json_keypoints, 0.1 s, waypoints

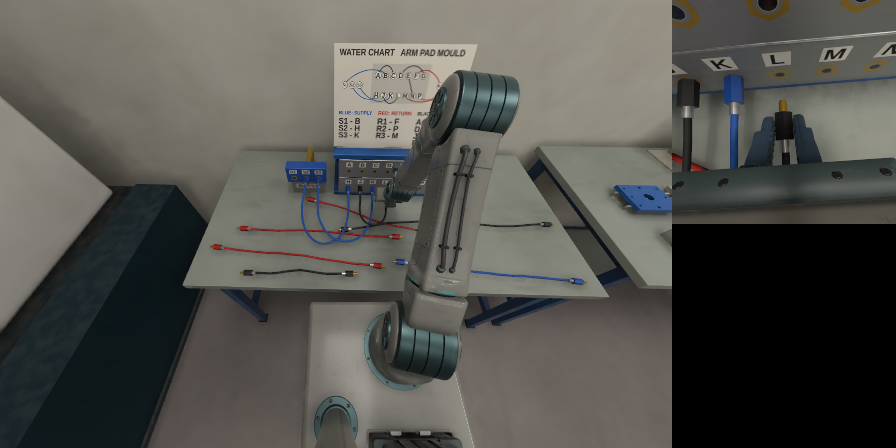R 600 -50 856, 57 -1 -82, -2 -100 0, 19. Base. Head 0 55. Camera -4 150 1539, 57 0 -82, 0 -100 0
{"arm": {"points": [531.4, -48.3, 954.5, 600.4, -30.5, 855.9, 599.6, -69.7, 856.1]}, "base": [0.0, 0.0, 0.000], "head": [-0.001, 0.961]}

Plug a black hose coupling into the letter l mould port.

{"arm": {"points": [535.2, -50.3, 956.8, 606.9, -41.1, 860.5, 606.5, -61.4, 860.4]}, "head": [-0.002, 0.947]}
